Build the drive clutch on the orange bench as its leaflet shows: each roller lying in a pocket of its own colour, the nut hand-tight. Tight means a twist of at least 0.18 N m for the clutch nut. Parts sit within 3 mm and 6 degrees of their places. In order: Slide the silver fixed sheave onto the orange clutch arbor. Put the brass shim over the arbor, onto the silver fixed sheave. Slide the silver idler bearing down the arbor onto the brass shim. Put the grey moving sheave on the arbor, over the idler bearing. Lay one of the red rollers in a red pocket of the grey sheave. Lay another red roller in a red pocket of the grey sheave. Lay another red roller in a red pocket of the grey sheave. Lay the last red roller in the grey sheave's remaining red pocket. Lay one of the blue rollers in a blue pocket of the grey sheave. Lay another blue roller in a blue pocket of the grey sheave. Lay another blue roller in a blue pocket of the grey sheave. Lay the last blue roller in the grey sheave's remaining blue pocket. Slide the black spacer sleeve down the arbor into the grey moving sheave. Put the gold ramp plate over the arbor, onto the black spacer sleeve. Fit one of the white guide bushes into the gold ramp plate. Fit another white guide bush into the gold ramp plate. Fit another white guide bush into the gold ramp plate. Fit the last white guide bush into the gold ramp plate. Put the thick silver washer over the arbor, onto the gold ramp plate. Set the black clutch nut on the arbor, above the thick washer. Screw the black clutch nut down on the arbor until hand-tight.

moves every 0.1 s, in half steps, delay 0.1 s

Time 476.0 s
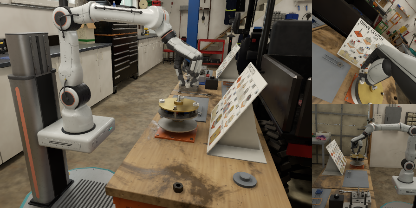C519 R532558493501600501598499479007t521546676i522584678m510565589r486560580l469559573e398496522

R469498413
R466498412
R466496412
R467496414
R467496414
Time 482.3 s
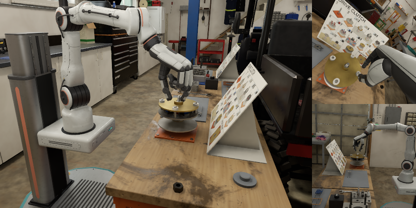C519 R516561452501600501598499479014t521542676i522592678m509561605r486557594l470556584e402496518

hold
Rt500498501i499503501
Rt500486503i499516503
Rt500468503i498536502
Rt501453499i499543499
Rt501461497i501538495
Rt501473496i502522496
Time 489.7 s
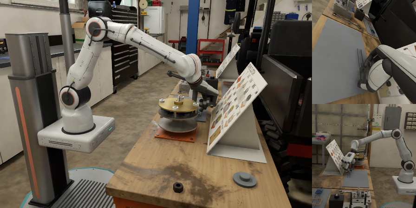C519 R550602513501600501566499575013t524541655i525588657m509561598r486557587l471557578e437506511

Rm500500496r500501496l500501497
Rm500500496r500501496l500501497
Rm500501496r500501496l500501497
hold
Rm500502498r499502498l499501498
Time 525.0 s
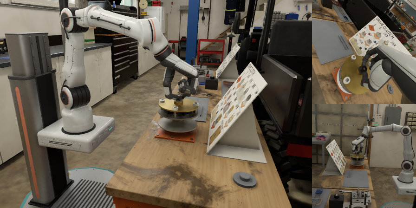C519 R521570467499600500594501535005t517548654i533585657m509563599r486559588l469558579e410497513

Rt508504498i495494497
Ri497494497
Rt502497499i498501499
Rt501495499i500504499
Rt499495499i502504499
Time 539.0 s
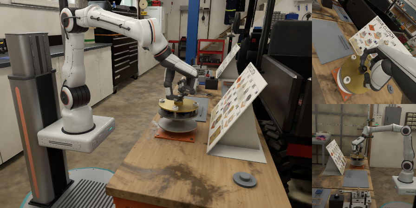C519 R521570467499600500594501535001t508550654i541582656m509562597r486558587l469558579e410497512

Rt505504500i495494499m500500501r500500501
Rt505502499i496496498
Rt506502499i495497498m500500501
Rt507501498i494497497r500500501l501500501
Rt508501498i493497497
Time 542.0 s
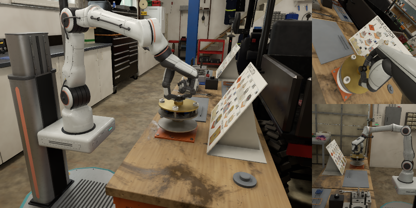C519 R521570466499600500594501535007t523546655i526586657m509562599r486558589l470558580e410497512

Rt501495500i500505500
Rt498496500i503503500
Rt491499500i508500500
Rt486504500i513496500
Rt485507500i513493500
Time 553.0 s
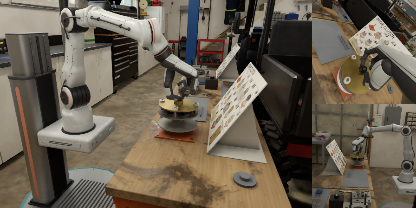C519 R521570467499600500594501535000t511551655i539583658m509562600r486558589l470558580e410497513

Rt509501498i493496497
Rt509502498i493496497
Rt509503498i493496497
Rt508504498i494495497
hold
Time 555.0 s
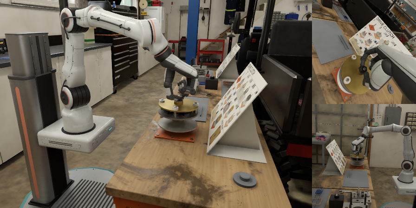C519 R521571467499600500594501535000t511551655i538583657m509562600r486558589l470558580e410497513

Rt509501498i492496497
Rt509503498i493496497
Rt508503498i494495497
Rt507504498i496495497
Rt504498500i498500499
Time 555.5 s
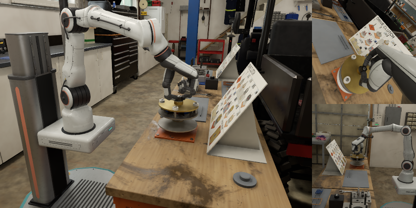C519 R521571466499600500594501535007t522546655i527587657m509562600r486558589l470558580e410497512

Rt502496500i499503500
Rt500495500i500504500
Rt496496500i503503500
Rt490500500i509500500
Rt485504500i514496500
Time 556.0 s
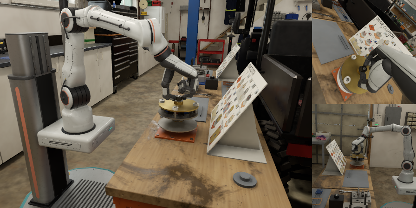C519 R520571467499600500594501535014t522541655i527591657m509562600r486558589l470558580e410497513

Rt486507500i513493500
Rt493507500i507493499
Rt500508499i500493498
Rt505508499i496492498
Rt506507499i495492498
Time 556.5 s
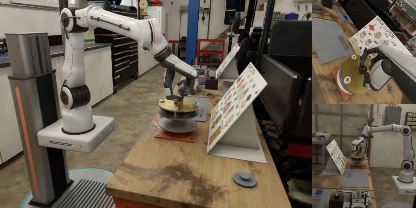C519 R521571467499600500594501535000t508551654i541583656m509562599r486558589l470558580e410497513

Rt505503499i495494498
Rt506502499i495495497
Rt507502499i494496497
R497500499t508502498i494497497
Rt509502498i493497497
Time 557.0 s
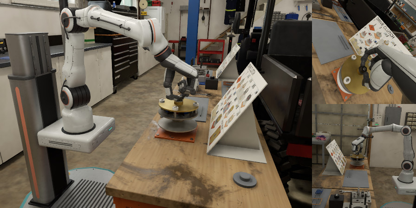C519 R521570467499600500594501535002t513550655i537584657m509562600r486558589l470558580e410497513

Rt509502498i493496497
Rt509503498i493495497
Rt508504498i495495497
hold
Rt502497500i498502500
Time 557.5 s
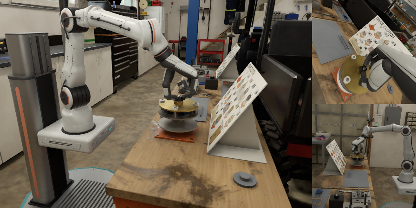C519 R521571466499600500594501535007t523546655i526586657m509562599r486558589l470558580e410497512

Rt500494500i499505500
Rt498495500i501504500
Rt493498500i507501500
Rt487503500i512497500
Rt485507500i514494500
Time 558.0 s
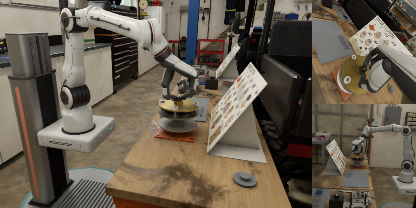C519 R520571467499600500594501535014t519541655i530590657m509562600r486558589l470558580e410497513

Rt490508499i509493499
Rt497507499i503493499
Rt503507499i497493498
Rt506507499i495492498
Ri495494498
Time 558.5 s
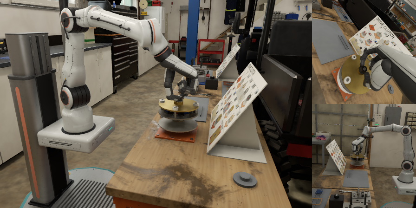C519 R521571467499600500594501535000t509552654i541582657m509562600r486558589l470558580e410497513

Rt505503500
Rt507502499i495496497
Rt508501498i494496497
Rt509501498i493497497
Rt509502498i493496497
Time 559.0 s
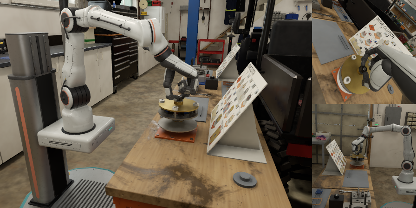C519 R521571467499600500594501535003t514549655i536584657m509562600r486558589l470558580e410497513

Rt509503498i493496497
Rt508504498i494495497
Rt507504498
Rt503498500i498501499
Rt501495500i499504500
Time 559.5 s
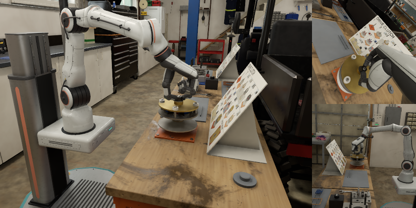C519 R521571466499600500594501535007t523546655i526586657m509562600r486558589l470558580e410497512

Rt500495500i500504500
Rt495497500i504502500
Rt489501500i510499500
Rt485505500i514495500
Rt487507500i512493500
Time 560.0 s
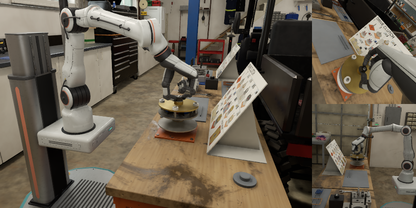C519 R520571467499600500594501535013t516542655i533590657m509562600r486558589l470558580e410497513

Rt494507499i505493499
Rt501507499i499493498
Rt505508499i495492498
Rt506506500
Rt505503500
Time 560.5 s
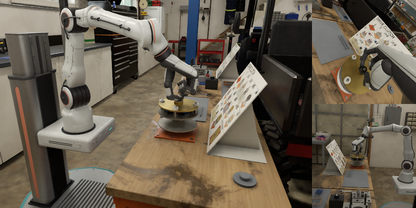C519 R521571467499600500594501535000t509552654i541582657m509562600r486558589l470558580e410497513

Rt506502499i495495497
Rt507502498i494496497
Rt509501498i493497497
R497500499t509502498i493497497
Rt509502498i493496497
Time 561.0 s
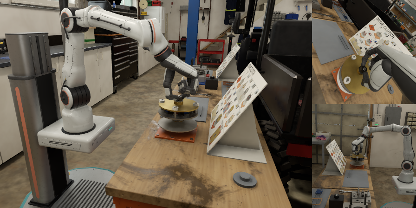C519 R521571467499600500594501535004t515548655i535585658m509562600r486558589l470558580e410497513

Rt509503498i494495497
Ri495495497
Rt504499500i497500499
Rt502497500i498503500
Rt501495500i500505500
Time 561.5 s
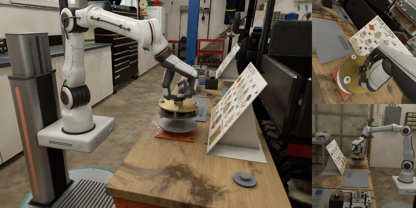C519 R521571466499600500594501535008t524545655i526587657m509562600r486558589l470558580e410497512

Rt498496500i502503500
Rt491499500i508500500
Rt486504500i513496500
Rt485507500i513493500
Rt491507499i508493499
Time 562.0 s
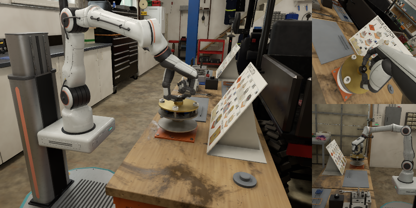C519 R520571467499600500594501535010t513544655i536588657m509562600r486558589l470558580e410497512

Rt498507499i501493499
Rt504508499i496493498
Rt506507499i495492498
Rt506504500i496494498
Rt506502499i496495497
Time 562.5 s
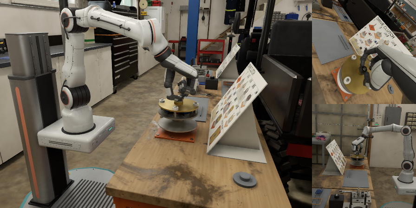C519 R521571467499600500594501535000t509552654i540582657m509562599r486558589l470558580e410497513

Rt507502499i494496497
Rt508501498i493496497
Rt509501498i493496497
Rt509502498i493496497
Rt509503498i493496497
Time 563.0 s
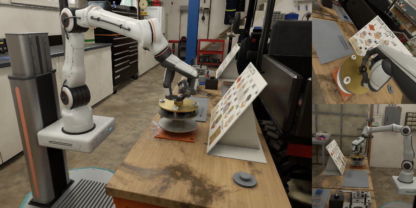C519 R521571467499600500594501535005t516548655i533585658m509562600r486558589l470558580e410497512

Rt508504498i494495497
Rt507505498
Rt503498499i499501499
Rt501495500i500504500
Rt499495500i501504500
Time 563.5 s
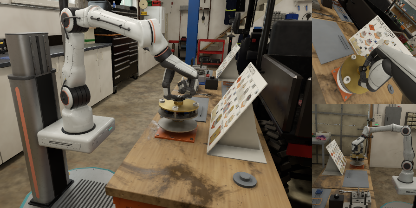C519 R521571466499600500594501535008t524545655i525587657m509562600r486558589l470558580e410497512

Rt494497500i505502500
Rt488502500i511498500
Rt485506500i514495500
Rt488508500i510493500
Rt495507499i504493499
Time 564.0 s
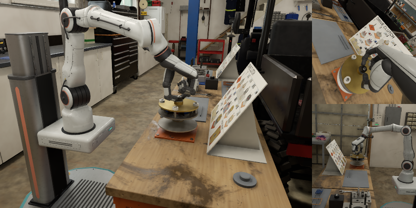C519 R520571467499600500594501535008t510545655i539587657m509562599r486558589l470558580e410497512

Rt502507499i498493498
Rt506508499i496492498
Rt506505500i495494498
Rt505503499
R497500499t506502499i495496497
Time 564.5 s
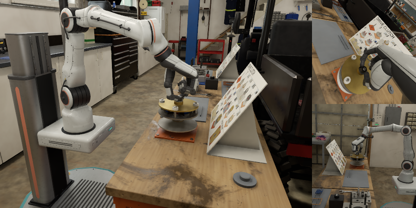C519 R521571467499600500594501535000t510552655i540582657m509562600r486558589l470558580e410497513

Rt507501498i494496497
Rt508501498i493497497
Rt509502498i492496497
Rt509503498i493496497
Rt508504498i494495497
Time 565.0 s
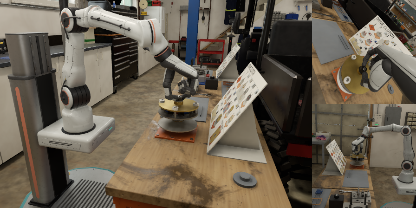C519 R521571467499600500594501535005t518547655i531586657m509562599r486558589l470558580e410497512

Rt507504498
Rt504498500i498500500
Rt502496500i499503500
Rt501495500i500505500
Rt497497500i503503500
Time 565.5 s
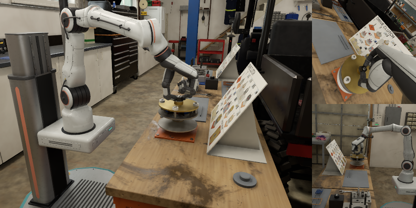C519 R521571466499600500594501535010t524544655i526588657m509562600r486558589l470558580e410497512

Rt490500500i509500500
Rt485504500i513495500
Rt486507500i513493500
Rt493507499i507493499
Rt500507499i501493498
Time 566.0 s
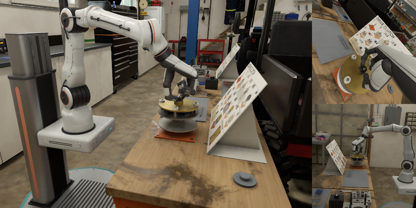C519 R521571467499600500594501535006t508546655i541585657m509562600r486558589l470558580e410497512

Rt505508499i496493498
Rt505507499i495492498
Rt505504499i495494498
Rt506503499i495495498
Rt507502499i494496497
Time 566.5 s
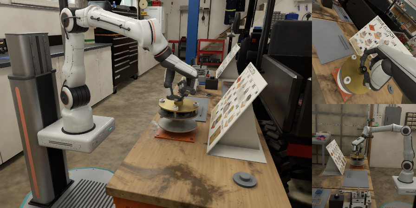C519 R521571467499600500594501535000t510552655i540582657m509562600r486558589l470558580e410497513

Rt508502498i493497497
Rt509502498i493497497
R497500499t510502498i493496497
Rt509503498i494495497
Rt508504498i495495497
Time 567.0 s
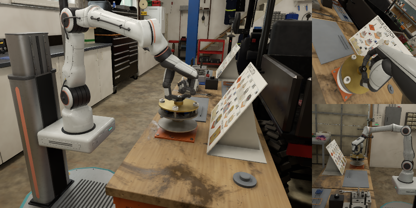C519 R521571467499600500594501535006t519547655i530586657m509562600r486558589l470558580e410497512

hold
Rt502497500i498502500
Rt501495500i499505500
Rt499495500i501504500
Rt493498500i506502500
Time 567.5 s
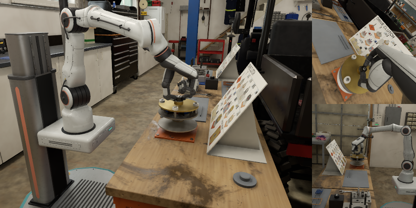C519 R520571467499600500594501535012t524543655i526589657m509562600r486558589l470558580e410497512

Rt487503500i512497500
Rt485507500i514494500
Rt489507500i509493500
Rt497507499i503493499
Rt503507498i497493498
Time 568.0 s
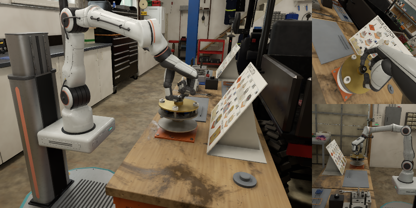C519 R521571467499600500594501535004t507548655i541584657m509562599r486558589l470558580e410497512

Rt506508498i495492497
Rt506504499i495494498
hold
Rt507502499i495495498
Rt508501499i494496497
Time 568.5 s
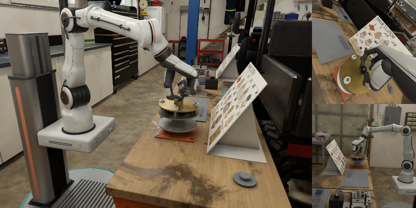C519 R521571467499600500594501535000t510552654i539583657m509562599r486558589l470558580e410497513

Rt509501498i492496497
Rt510502498i492496497
Rt511503498i493495497
Rt511503498i495495497
hold
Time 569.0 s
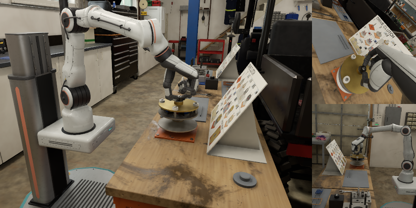C519 R521571466499600500594501535005t516548654i529586657m509562600r486558589l470558580e410497512

Rt506497500i497501500
Rt505494500i499505500
Rt503494500i500505500
Rt497497500i505503500
Rt489501500i510499500
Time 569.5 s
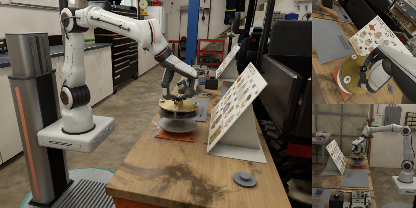C519 R520571467499600500594501535014t524541654i526590657m509562600r486558589l470558580e410497512

Rt485506500i514495500
Rt486508500i511493500
Rt494508500i505493500
Rt501507500i499493499
Rt506508499i496492498
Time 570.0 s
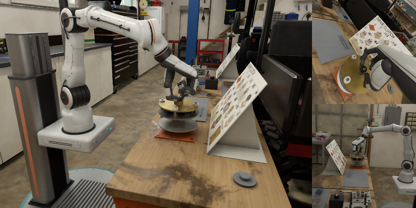C519 R521571467499600500594501535003t507549655i542584657m509562600r486558589l470558580e410497512

Rt506505499i495492497
Rt505503499i495493497
Rt506502499i494494497
Rt507501498i493495496
Rt509501498i492495496
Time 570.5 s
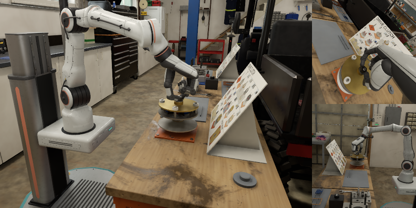C519 R521571467499600500594501535001t511551655i539584658m509562599r486558589l470558580e410497512

Rt510501498i492495496
Rt510502498i492494496
Rt511503498i494493496
Rt510504498i495493496
Rt507498500i497498498
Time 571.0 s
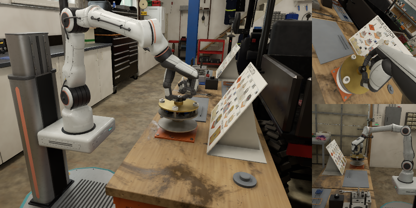C519 R521571466499600500594501535007t518547654i527588659m509562600r486558589l470558580e410497512

Rt506496500i499501498
Rt504494500i500503498
Rt499497500i503502499
Rt492500500i508500500
Rt486504500i513496500
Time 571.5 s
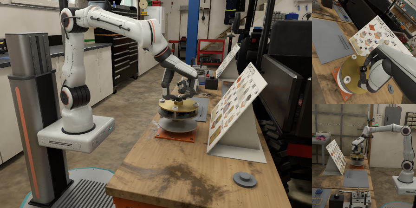C519 R520571467499600500594501535014t523541655i527591657m509562600r486558589l470558580e410497512

Rt486507500i514493500
Rt491507500i508493500
Rt498507499i501493499
Rt504508499i496492498
Rt506507498i495491497
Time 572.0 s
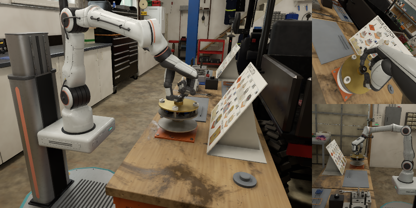C519 R521571467499600500594501535001t508550654i542584657m509562600r486558589l470558580e410497512

Rt505504499i495493497
Rt505502499i494494497
Rt506502499i493495497
Rt508501499i493495496
Rt510501499i493495496
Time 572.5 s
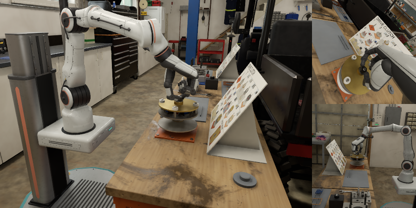C519 R521571467499600500594501535001t511551654i537585659m509562600r486558589l470558580e410497512

Rt511501498i492495495
Rt511502498i493494496
Rt510503498i494493496
Rt510504498
Rt507502499i499494497
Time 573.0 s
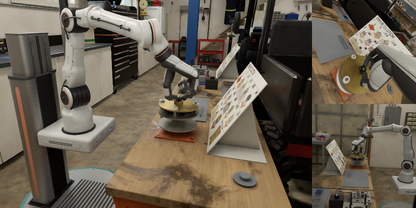C519 R521571466499600500594501535007t518547654i527588658m509562600r486558589l470558580e410497512

Rt506498499i501499498
Rt504495500i501502499
Rt503495500i500502499
hold
hold
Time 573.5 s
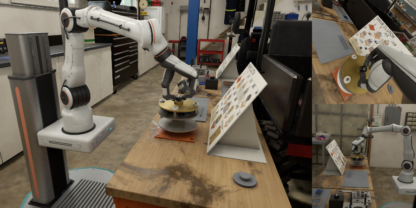C519 R521571467499600500594501535013t524542654i526590657m509562600r486558589l470558580e410497512

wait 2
Ri500501500m500500503r500500501l500500501
Rm500499506r500499504l500498504
Rt500501500i499501500r500499504
Rt500499500i499503499l500498503
R498500501
Ri500502500
